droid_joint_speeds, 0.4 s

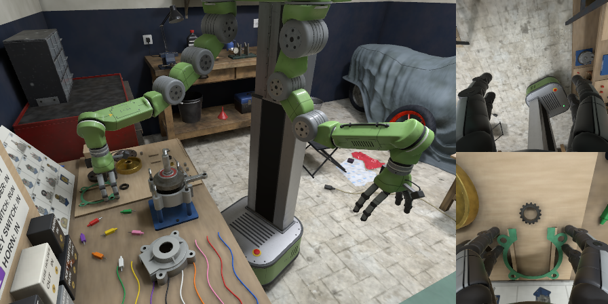R joints -2 49 0 40 146 107 78, 660 -176 29, 0 0 -100, 35 94 0, 106, tips 18 -61 147, 18 61 146, -18 61 147, -18 -61 146. L joints 85 -17 52 76 58 -145 121, 114 573 70, 0 0 -100, 85 -53 0, 126, tips 18 74 147, 18 -74 147, -18 -74 147, -18 74 147. Torso joints 716. Base. Camera 864 680 645, -58 -62 -52, -73 69 -1

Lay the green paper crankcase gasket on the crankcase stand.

[0.00, 0.00, 0.00, 0.00, 0.00, 0.00, 0.00, 0.25, 0.000, 0.005, 0.000, 0.000, -0.018, 0.000, 0.000, -0.001, 0.002, 0.000, 0.004, 0.000, 0.00, 0.00, 0.00, 0.00, 0.00, 0.00, 0.00, 0.00, 0.000, 0.000, 0.000, 0.000, 0.000, 0.000, 0.000, 0.000, 0.000, 0.000, 0.000, 0.000, 0.000, 0.000, 0.000, 0.000]
